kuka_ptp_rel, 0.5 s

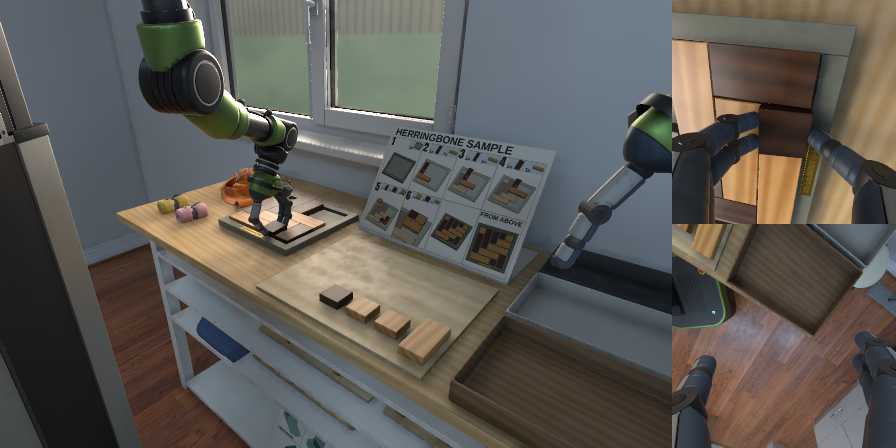R joints -13 60 15 9 -114 14, 659 -69 1074, 0 0 -100, 100 0 0, 126, tips 0 -75 146, 12 74 147, -12 74 147. L joints 73 -1 72 -11 -101 -20, 159 520 825, 9 11 -99, -60 -79 -14, 43, tips 0 30 145, 12 -30 146, -12 -30 146. Torso joints 837. Base. Camera 384 -430 1269, -6 91 -42, 100 6 -1

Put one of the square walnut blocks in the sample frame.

L: PTP_REL {A1 0.00, A2 0.01, A3 -0.17, A4 0.00, A5 0.16, A6 0.03}
L: GRIP(51.2)
L: SET_thumb({thumb_x 0.0, thumb_y 14.6, thumb_z 2.5})
L: SET_index({index_x 0.0, index_y -11.9, index_z 1.9})
L: SET_middle({middle_x 0.0, middle_y -12.5, middle_z 2.0})
